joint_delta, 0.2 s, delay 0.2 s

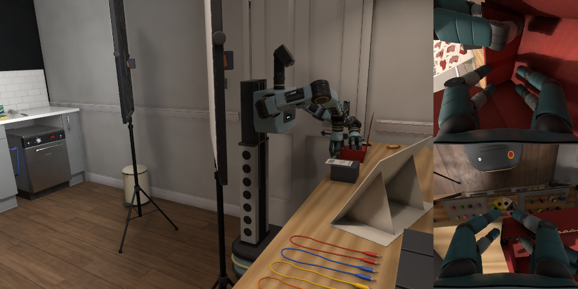R joints 110 -2 -120 97 109 -59 5, 362 63 855, 1 -1 -100, 10 99 -1, 20, tips 19 -18 131, 19 18 131, -19 19 131, -19 -19 131. L joints 29 59 -47 112 -81 45 131, 456 103 866, 23 -79 -56, -16 54 -83, 41, tips 18 25 131, 19 -32 131, -19 -25 131, -19 26 131. Torso joints 654. Base. Camera 742 -1769 1392, -52 82 -25, 85 53 -4

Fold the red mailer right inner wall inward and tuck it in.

R498501500496502498496499t500500500i500499500m500500500r500500500 L508491482492466507517486i500544482m500500500r500500500 T499 B500500500
